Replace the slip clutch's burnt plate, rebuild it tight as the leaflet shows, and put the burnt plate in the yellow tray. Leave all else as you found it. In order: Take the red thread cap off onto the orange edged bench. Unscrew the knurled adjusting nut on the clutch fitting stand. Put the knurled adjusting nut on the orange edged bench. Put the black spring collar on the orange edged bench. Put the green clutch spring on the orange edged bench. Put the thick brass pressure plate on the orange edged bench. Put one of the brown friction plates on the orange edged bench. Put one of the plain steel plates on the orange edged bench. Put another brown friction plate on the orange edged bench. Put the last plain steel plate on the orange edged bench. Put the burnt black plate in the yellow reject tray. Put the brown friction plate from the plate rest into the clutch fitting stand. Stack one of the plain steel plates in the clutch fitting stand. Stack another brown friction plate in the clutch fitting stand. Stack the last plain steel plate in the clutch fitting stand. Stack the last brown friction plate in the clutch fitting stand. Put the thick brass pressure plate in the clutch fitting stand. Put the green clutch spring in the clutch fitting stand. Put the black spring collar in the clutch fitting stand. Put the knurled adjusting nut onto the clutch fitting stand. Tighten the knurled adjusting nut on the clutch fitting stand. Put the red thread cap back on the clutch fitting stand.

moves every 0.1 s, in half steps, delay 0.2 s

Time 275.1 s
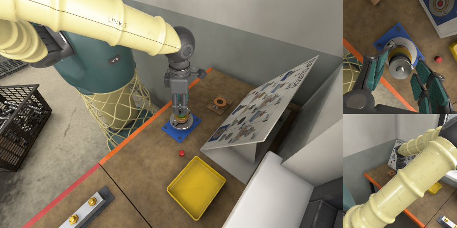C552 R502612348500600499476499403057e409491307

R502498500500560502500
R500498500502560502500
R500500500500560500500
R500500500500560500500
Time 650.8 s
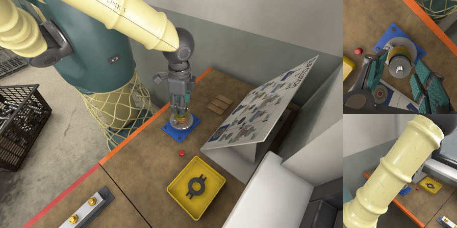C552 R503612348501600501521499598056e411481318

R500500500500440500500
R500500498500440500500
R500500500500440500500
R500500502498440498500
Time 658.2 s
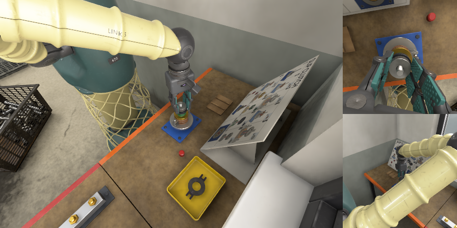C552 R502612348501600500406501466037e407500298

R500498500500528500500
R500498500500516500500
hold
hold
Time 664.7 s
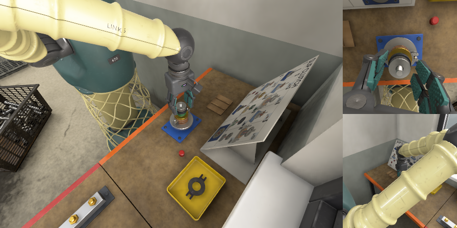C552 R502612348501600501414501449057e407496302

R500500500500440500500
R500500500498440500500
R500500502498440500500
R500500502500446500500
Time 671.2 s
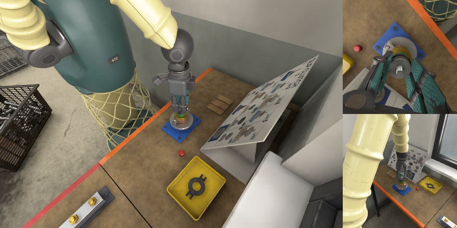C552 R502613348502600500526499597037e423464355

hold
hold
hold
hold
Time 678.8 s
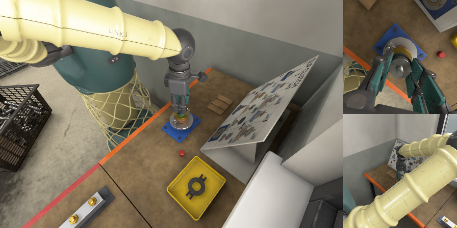C552 R502613348500600500472500404037e408500299

R500500500500578500500
R500500500502578500500
R500500500502578500500
R502500502500578500500
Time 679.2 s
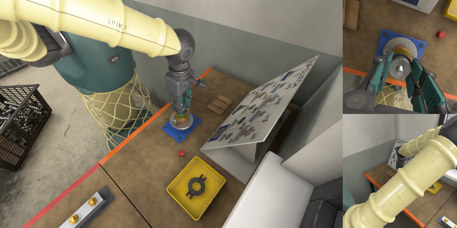C552 R502613348500600501422501438037e409489308

R502500502500578500500
R502500502500578500500
R502500502500578500500
R502500502500578500500
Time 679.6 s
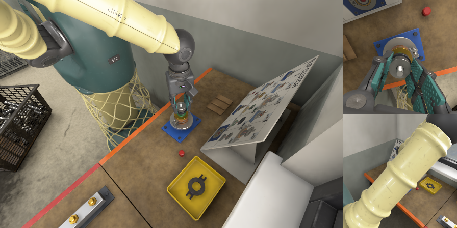C552 R502613348501600501400501493037e412480319

R500498502500578502500
R500498502500576502500
R500498502500578502500
R500498502502578502500
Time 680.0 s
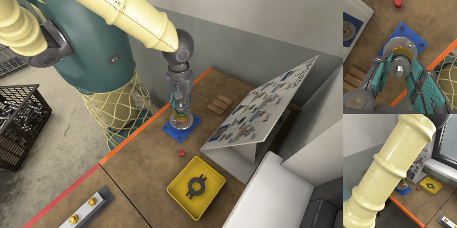C552 R502613348501600501413501550037e416472332

R500498502502578502500
R500498502502578502500
R500498502502578502500
R500498502500580502500
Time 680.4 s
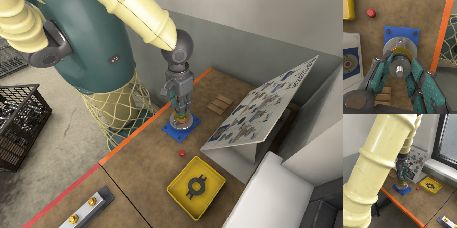C552 R502613348502600501450500586037e419468343

R500498502500580502500
R500498502500572502500
R500498502500544500500
R500498502500516500500
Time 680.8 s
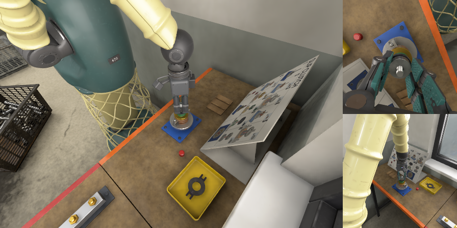C552 R502613348502600501513499599037e425463361

hold
hold
R500500502500500500519
hold
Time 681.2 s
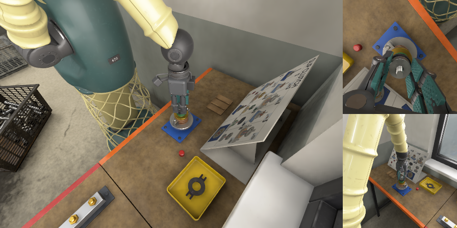C552 R502613348502600500524499597037e425463362

hold
hold
hold
hold
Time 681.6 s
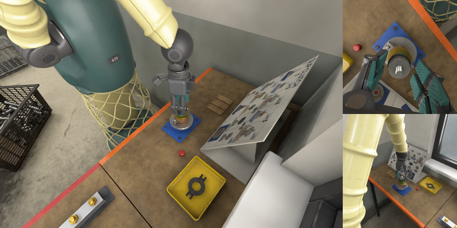C552 R502613348502600500524499597056e425463362

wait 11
R500500500500494500500
R500500500500472500500
R500500500500450500500
R500500498500440500500
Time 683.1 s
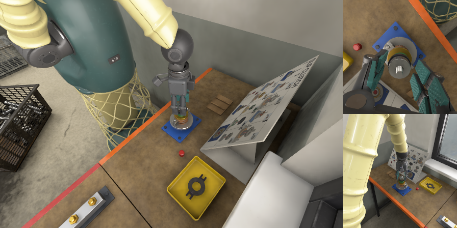C552 R502613348502600500519500598056e425463362

R500500498500440500500
R500498500498440500500
R500500502498440500500
R500500500500440500500
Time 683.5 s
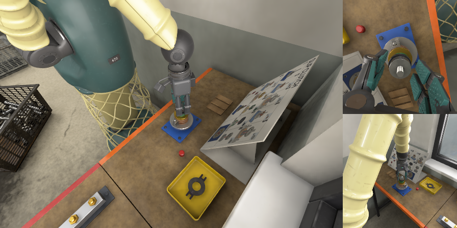C552 R502613348501600500469500595056e421466349

R500500500500440500500
R500500500500440500500
R500500502500440500500
R500500500500440500500
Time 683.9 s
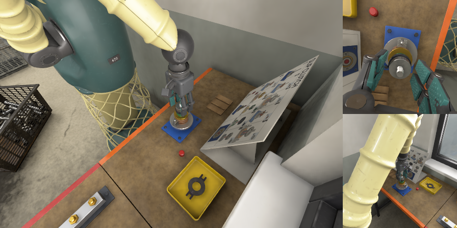C552 R502613348501600501430500571056e418470338

R500500500500442498500
R500500500500440498500
R500500500500440500500
R500500502500440500500
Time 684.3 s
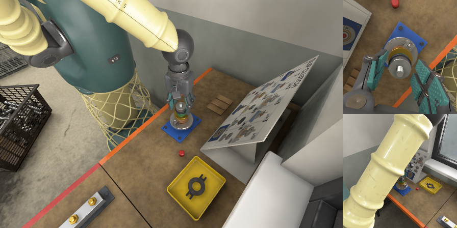C552 R502613348502600501407501537056e415474330

R500500500500442500500
R500500502500440500500
R500500502500440500500
R500500500498442500500
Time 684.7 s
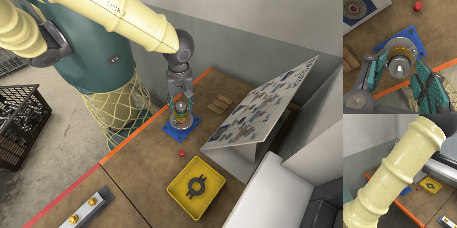C552 R502613348501600502400501492056e412480320

R500500500498440500500
R500500502500440500500
R500500500500440500500
R500500500500440500500
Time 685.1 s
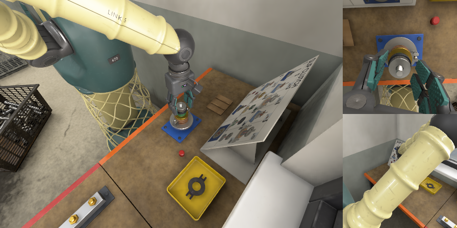C552 R502613348500600501418501443056e410488310

R502500500500440500500
R502500502500440500500
R500500500500442500500
R500500500500446500500
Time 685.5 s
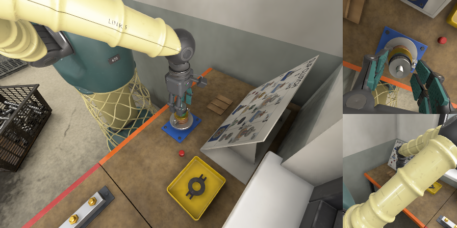C552 R502613348500600501447501415056e409492305

R500500502500468500500
hold
hold
R500500500
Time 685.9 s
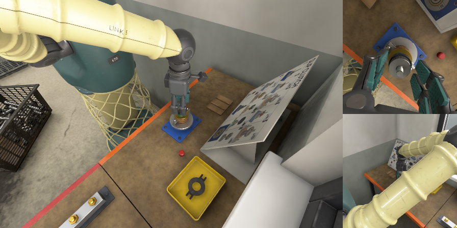C552 R502613348500600501476501403056e408497301

hold
hold
hold
R500500500500500500460
R500500500500500500460
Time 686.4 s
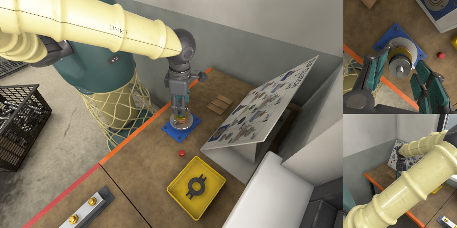C552 R502613348500600501476501403056e408497301

R500500500500500500460
R500500500500500500463
hold
hold
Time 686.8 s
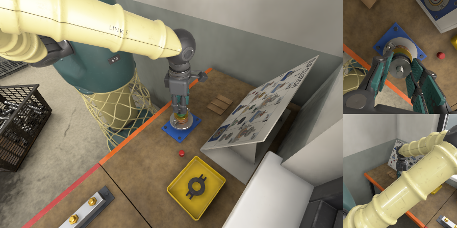C552 R502613348500600501476501403037e408497301

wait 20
R500500500500508500500
R500500500500536500500
R500500500500568500500
R500500502500576500500
R500498502500558500500
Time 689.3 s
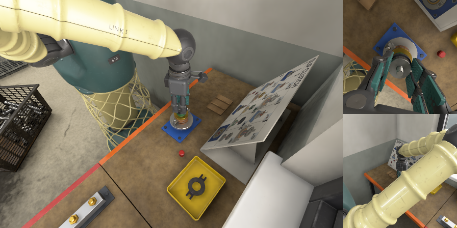C552 R502613348500600501460501408037e409493304

R500498502500540500500
R500500500500494500500
hold
hold
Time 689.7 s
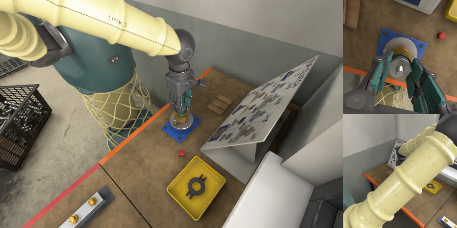C552 R502613348500600501432501427038e409489308

hold
hold
R500500500500500500519
hold
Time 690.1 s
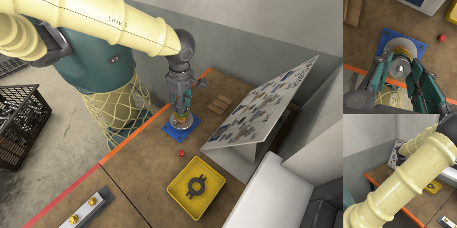C552 R502613348500600501438501422037e409490307

hold
hold
hold
hold
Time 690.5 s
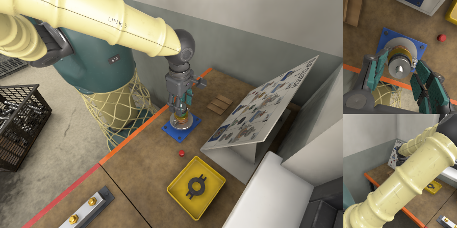C552 R502613348500600501438501422056e409490307

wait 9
R500500502500498500500
hold
R500500500500498500500
hold
hold
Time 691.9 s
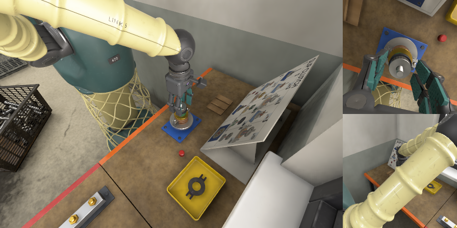C552 R502613348500600501439501421056e409490307

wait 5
R500498502500500500460
R500498502500500500460
R500500500500500500460
R500500500500500500462
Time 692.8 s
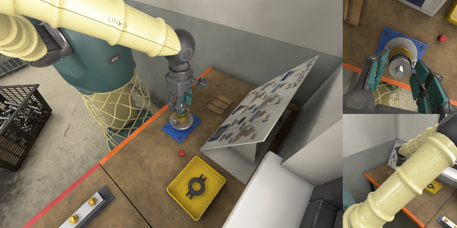C552 R502613348500600501439501421038e409490307

hold
hold
hold
hold
hold
hold
R500500500500500500500
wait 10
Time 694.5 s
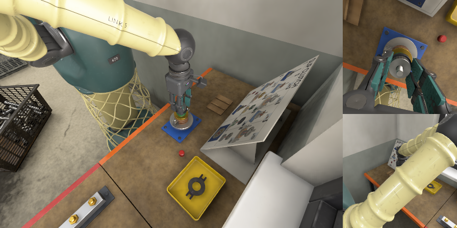C552 R502613348500600501440501420037e409491307

hold
R500500500500500500500
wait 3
R500500500500504500500
R500500500500514500500
R500500500500522500500
R500500502500524500500
R500500500500500500500
hold
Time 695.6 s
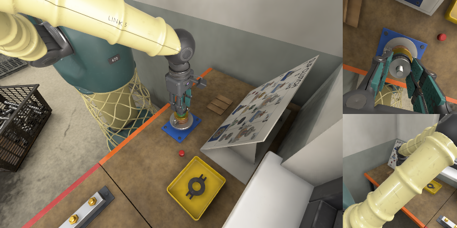C552 R502613348500600501435501424038e409490308

hold
hold
hold
R500500500500500500519
hold
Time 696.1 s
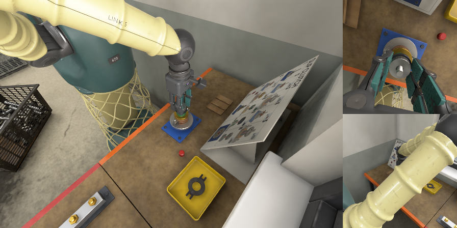C552 R502613348500600501435501424037e409490308

hold
hold
hold
hold
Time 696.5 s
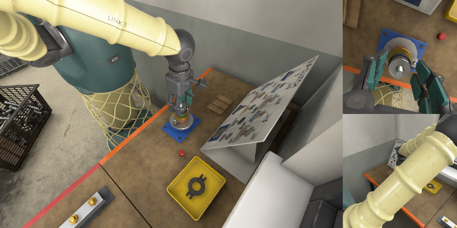C552 R502613348500600501435501424057e409490308

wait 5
R500494502500502500500
R500486502500504500500
R500474500498508500500
R500466498498512500500
R500468496500516500500
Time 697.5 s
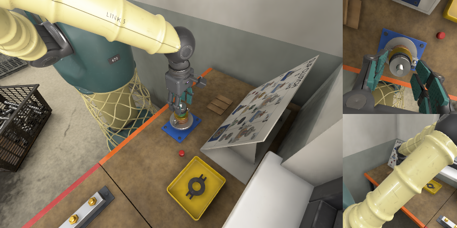C552 R502611348500600501433501426057e409489308

R500474492500520500497
R501484486500526500507
R499492482500530502508
R499496478498530502500
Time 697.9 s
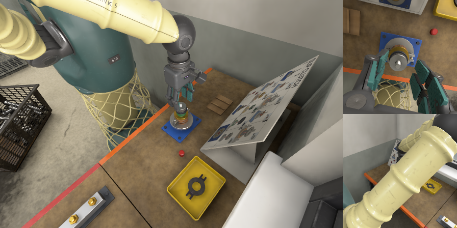C552 R502604346501600500424501435054e406485311

R499498476498532500506
R500500474500532500500e494494504
R500500474500532500500
R500500472500534500500
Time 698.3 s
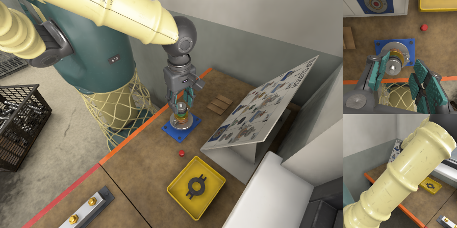C552 R502604341500600500410500456050e405482314

R500498474500534500496
R499500476500532500500
R499506476500532500500
R500516474498532500500
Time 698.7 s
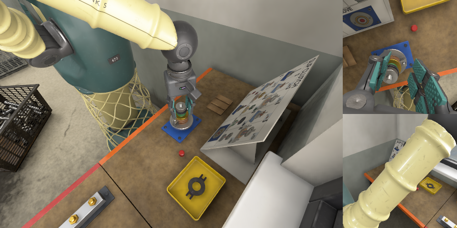C552 R502604335500600500402500480046e404480315

R500524472498532500496
R500528470500532500500e512504499
R500530468500532500500
R498534466500532500500
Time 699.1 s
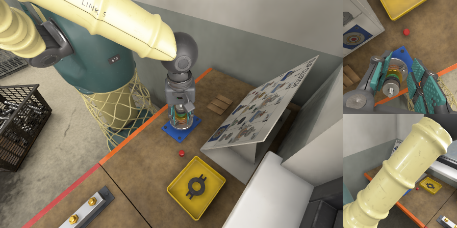C552 R502608328500600500400500508042e406479317

R496534468498534500497
R496530470498534500500
R496528468500532500500
R498528466500532500500
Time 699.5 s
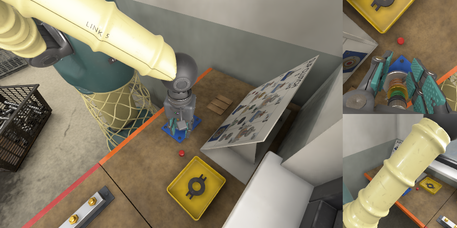C552 R501616321500600500406500533039e410480318

R500530468498532500500
R501534478498530500500
R499536486500530500503
R498540492500526498500
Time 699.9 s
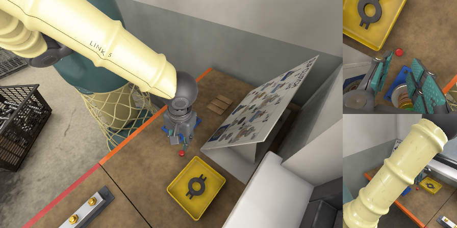C552 R501623314500600500416500555039e414482318

R500542496500520500497
R502540500498512500500e526518500
R502534500
R500524500
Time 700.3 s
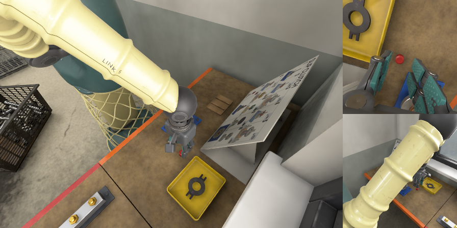C552 R501632313500600500426500567037e420485319

R502512500500500500500
R502504502
R500502502
hold
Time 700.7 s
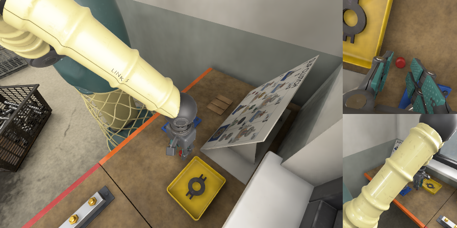C552 R501635313500600500426500568037e422487318

R500500500
hold
R500500502
R498504502500500500503
R500510502
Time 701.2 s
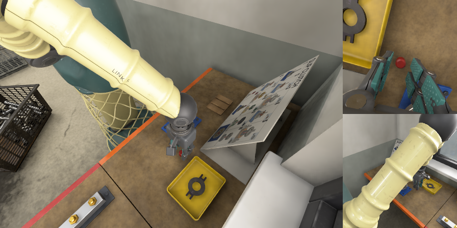C552 R501636313500600500426500568037e422487318

R500514502500500500494
R500516502
R500518500
R500516500
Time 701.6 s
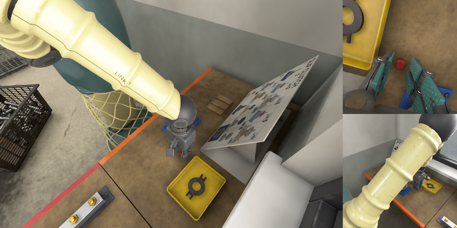C552 R501639313500600500426500568034e424489318

R500512500
R500510500
R500506500500500500503
R500504500500500500503
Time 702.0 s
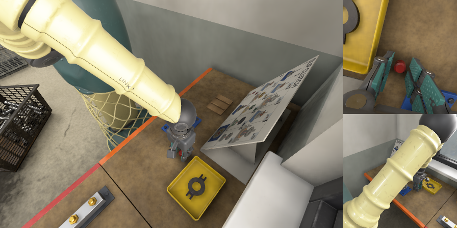C552 R501641313500600500426500568034e426490318

R500500502500500500475
hold
hold
R500500500
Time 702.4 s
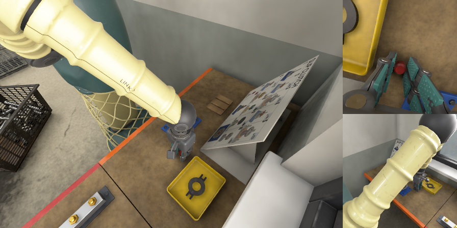C552 R501642313500600500426500568019e426490318

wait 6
R500496500
R500492500
R500480502
R500466502
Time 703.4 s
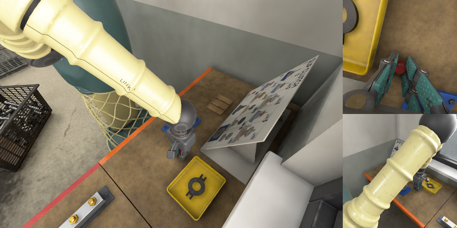C552 R501642313500600500426500568019e426490318

R500452500
R500442500
R500436506
R501434516
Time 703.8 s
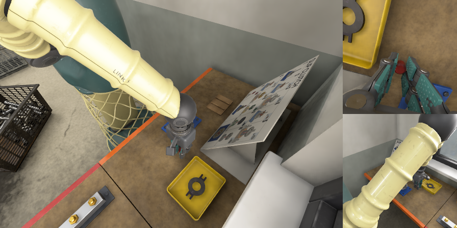C552 R501635313500600500426500568019e422487319

R502430530
R502426542
R503426548
R507430552502502500500
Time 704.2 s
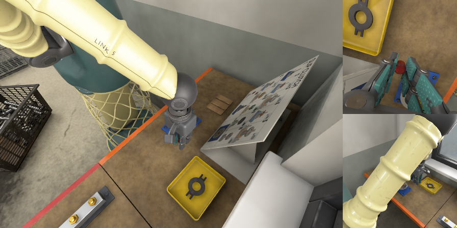C552 R501618318500600499426501568019e413476325

R507442556
R504454560
R502472562
R502486562
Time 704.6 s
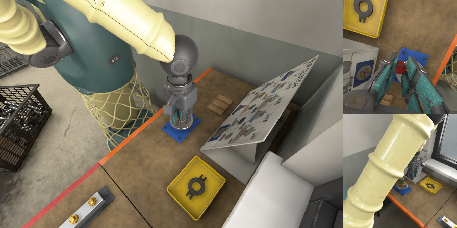C552 R502605328500600500427500568019e410470331

R501498556
R501504548
R500504534
R501504522
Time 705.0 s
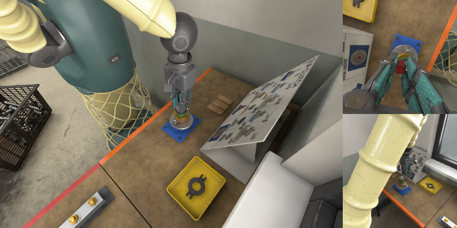C552 R503601341500600500427500568019e410466338

R501508514
R500510508
R500508504
R500504502
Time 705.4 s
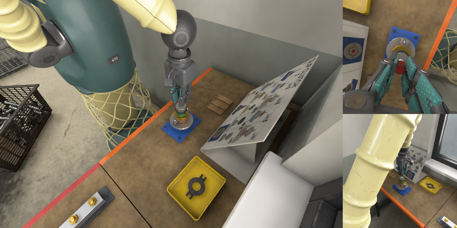C552 R503603347500600500427500568019e413466341

R500502500
hold
hold
hold
